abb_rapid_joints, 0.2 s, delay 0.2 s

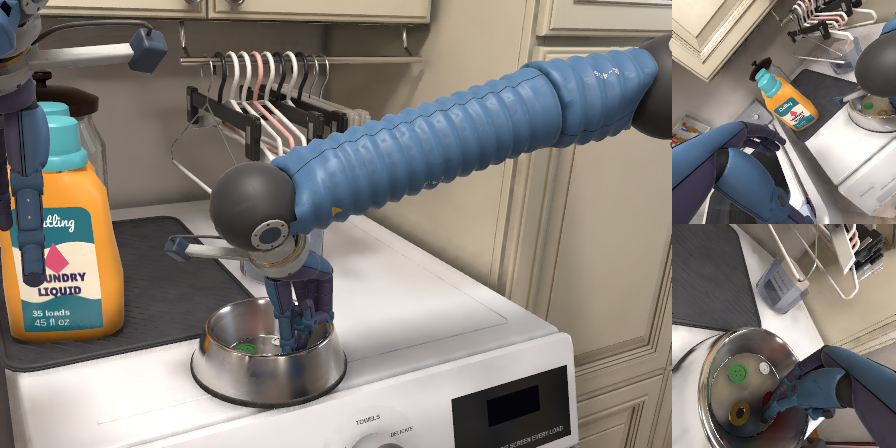R joints 128 3 -108 94 -84 103 -48, 653 146 27, -5 -6 -100, 63 -77 2, 8, tips 16 23 144, 15 57 142, 6 35 78, -9 33 66. L joints 86 61 -26 116 78 -116 40, 568 433 238, 0 0 -100, -100 0 0, 116, tips 15 27 139, 23 -111 142, 6 -111 142, -11 -112 137. Torso joints 254. Camera 5 470 442, 82 -47 -33, -48 -87 5
T_ROB_R: MoveAbsJ [128.3,2.6,-107.7,94.2,-84.1,103.1,-47.8], vmax, fine, tool0;
T_ROB_R: g_MoveTo 7.6;
T_ROB_R: Set_thumb [16.5,23.2,144.5];
T_ROB_R: Set_index [15.0,56.7,141.9];
T_ROB_R: Set_middle [6.4,34.7,77.6];
T_ROB_R: Set_ring [-8.5,32.7,66.3];
T_ROB_L: MoveAbsJ [86.4,61.3,-26.4,116.4,78.2,-115.9,40.1], vmax, fine, tool0;
T_ROB_L: g_MoveTo 116.2;
T_ROB_L: Set_thumb [15.1,26.8,138.8];
T_ROB_L: Set_index [23.1,-110.9,142.1];
T_ROB_L: Set_middle [6.0,-110.8,142.1];
T_ROB_L: Set_ring [-10.5,-111.5,137.5];
Set_torso [254.2];

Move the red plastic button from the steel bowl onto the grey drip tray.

T_ROB_R: MoveAbsJ [129.2,1.6,-106.7,90.7,-83.6,104.4,-50.5], vmax, fine, tool0;
T_ROB_R: g_MoveTo 0.0;
T_ROB_R: Set_thumb [14.5,26.2,144.5];
T_ROB_R: Set_index [15.0,53.7,140.9];
T_ROB_R: Set_middle [7.1,34.7,75.3];
T_ROB_R: Set_ring [-8.5,32.7,66.2];
